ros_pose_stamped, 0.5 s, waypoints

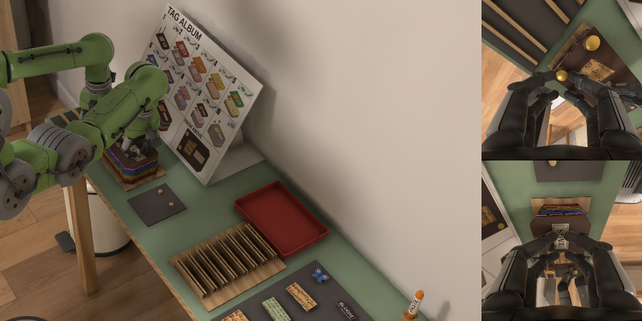R 493 127 80, -2 26 -97, -100 -7 0, 8, tips 19 -13 147, 18 11 146, -18 12 147, -18 -12 147. L 444 208 77, 0 0 -100, 69 -72 0, 15, tips 19 15 147, 18 -16 147, -18 -12 147, -18 12 147. Base. Camera -11 -1001 1239, 43 58 -70, 84 -53 8
right_pose: {position: {x: 0.4933, y: 0.1270, z: 0.0802}, orientation: {x: -0.726, y: 0.676, z: 0.094, w: 0.088}}
right_gripper: {position: 0.0076}
right_thumb: {thumb_x: 0.0185, thumb_y: -0.0126, thumb_z: 0.1466}
right_index: {index_x: 0.0184, index_y: 0.0109, index_z: 0.1458}
right_middle: {middle_x: -0.0184, middle_y: 0.0117, middle_z: 0.1467}
right_ring: {ring_x: -0.0184, ring_y: -0.0119, ring_z: 0.1466}
left_pose: {position: {x: 0.4443, y: 0.2079, z: 0.0767}, orientation: {x: -0.929, y: -0.371, z: 0.001, w: 0.000}}
left_gripper: {position: 0.0155}
left_thumb: {thumb_x: 0.0187, thumb_y: 0.0154, thumb_z: 0.1467}
left_index: {index_x: 0.0184, index_y: -0.0161, index_z: 0.1467}
left_middle: {middle_x: -0.0184, middle_y: -0.0120, middle_z: 0.1467}
left_ring: {ring_x: -0.0184, ring_y: 0.0119, ring_z: 0.1469}
base: {forward: 0.0000, left: 0.0000, turn_left: 0.000}

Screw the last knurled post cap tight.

right_pose: {position: {x: 0.4929, y: 0.1262, z: 0.0749}, orientation: {x: -0.726, y: 0.675, z: 0.096, w: 0.089}}
right_gripper: {position: 0.0095}
right_thumb: {thumb_x: 0.0185, thumb_y: -0.0106, thumb_z: 0.1469}
right_index: {index_x: 0.0184, index_y: 0.0147, index_z: 0.1492}
right_middle: {middle_x: -0.0184, middle_y: 0.0120, middle_z: 0.1468}
right_ring: {ring_x: -0.0184, ring_y: -0.0119, ring_z: 0.1465}
left_pose: {position: {x: 0.4446, y: 0.2081, z: 0.0765}, orientation: {x: -0.929, y: -0.370, z: 0.001, w: 0.000}}
left_gripper: {position: 0.0084}
left_thumb: {thumb_x: 0.0186, thumb_y: 0.0115, thumb_z: 0.1451}
left_index: {index_x: 0.0184, index_y: -0.0075, index_z: 0.1443}
left_middle: {middle_x: -0.0184, middle_y: 0.0013, middle_z: 0.1432}
left_ring: {ring_x: -0.0184, ring_y: -0.0031, ring_z: 0.1434}
base: {forward: -0.0001, left: 0.0000, turn_left: 0.000}
